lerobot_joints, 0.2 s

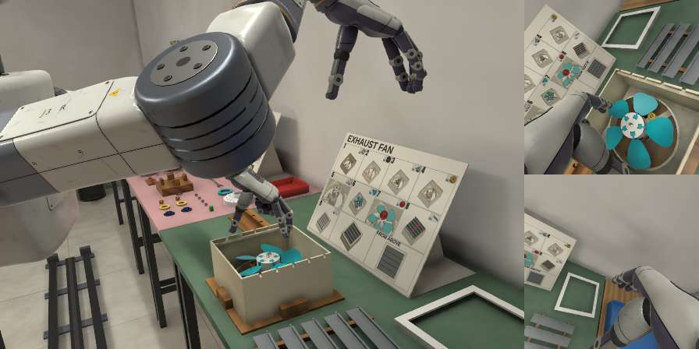R joints 100 29 -65 86 -114 99 -129, 623 -123 1260, 0 0 -100, 100 0 0, 96, tips 15 -12 123, 21 106 124, 4 106 125, -13 107 122, -28 104 102. L joints 68 52 -81 124 48 -74 60, 475 146 938, -12 3 -99, -96 25 12, 96, tips 15 12 123, 24 -105 124, 6 -106 125, -10 -40 66, -21 -39 60. Torso joints 731. Base. Camera 353 -762 1346, 14 95 -29, 98 -17 -8
{"right_j1.pos": 100.0, "right_j2.pos": 28.6, "right_j3.pos": -65.0, "right_j4.pos": 86.5, "right_j5.pos": -114.5, "right_j6.pos": 98.9, "right_j7.pos": -129.3, "right_grip.pos": 100, "right_thumb_x.pos": 15.0, "right_thumb_y.pos": -12.0, "right_thumb_z.pos": 123.1, "right_index_x.pos": 21.1, "right_index_y.pos": 105.6, "right_index_z.pos": 124.2, "right_middle_x.pos": 4.0, "right_middle_y.pos": 106.2, "right_middle_z.pos": 125.3, "right_ring_x.pos": -12.5, "right_ring_y.pos": 106.7, "right_ring_z.pos": 121.6, "right_little_x.pos": -28.1, "right_little_y.pos": 104.4, "right_little_z.pos": 102.2, "left_j1.pos": 67.6, "left_j2.pos": 51.6, "left_j3.pos": -81.1, "left_j4.pos": 124.2, "left_j5.pos": 47.8, "left_j6.pos": -74.3, "left_j7.pos": 60.5, "left_grip.pos": 100, "left_thumb_x.pos": 14.8, "left_thumb_y.pos": 12.1, "left_thumb_z.pos": 122.9, "left_index_x.pos": 23.9, "left_index_y.pos": -105.4, "left_index_z.pos": 124.4, "left_middle_x.pos": 6.2, "left_middle_y.pos": -105.8, "left_middle_z.pos": 125.1, "left_ring_x.pos": -9.7, "left_ring_y.pos": -40.3, "left_ring_z.pos": 65.9, "left_little_x.pos": -21.0, "left_little_y.pos": -39.5, "left_little_z.pos": 59.9, "t1.pos": 730.8, "forward.pos": 0.0, "left.pos": 0.0, "turn_left.pos": 0.0}

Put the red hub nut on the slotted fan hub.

{"right_j1.pos": 100.0, "right_j2.pos": 28.6, "right_j3.pos": -65.0, "right_j4.pos": 86.4, "right_j5.pos": -114.5, "right_j6.pos": 98.9, "right_j7.pos": -129.3, "right_grip.pos": 100, "right_thumb_x.pos": 14.9, "right_thumb_y.pos": -11.9, "right_thumb_z.pos": 123.1, "right_index_x.pos": 21.1, "right_index_y.pos": 105.6, "right_index_z.pos": 124.3, "right_middle_x.pos": 3.9, "right_middle_y.pos": 106.2, "right_middle_z.pos": 125.3, "right_ring_x.pos": -12.6, "right_ring_y.pos": 106.7, "right_ring_z.pos": 121.6, "right_little_x.pos": -28.2, "right_little_y.pos": 104.3, "right_little_z.pos": 102.2, "left_j1.pos": 69.5, "left_j2.pos": 53.4, "left_j3.pos": -79.6, "left_j4.pos": 120.9, "left_j5.pos": 52.8, "left_j6.pos": -70.0, "left_j7.pos": 51.5, "left_grip.pos": 77, "left_thumb_x.pos": 14.9, "left_thumb_y.pos": -5.0, "left_thumb_z.pos": 124.2, "left_index_x.pos": 23.8, "left_index_y.pos": -92.1, "left_index_z.pos": 125.2, "left_middle_x.pos": 6.2, "left_middle_y.pos": -92.5, "left_middle_z.pos": 125.1, "left_ring_x.pos": -9.8, "left_ring_y.pos": -40.4, "left_ring_z.pos": 65.9, "left_little_x.pos": -20.8, "left_little_y.pos": -39.5, "left_little_z.pos": 60.1, "t1.pos": 730.8, "forward.pos": 0.0, "left.pos": 0.1, "turn_left.pos": 0.0}
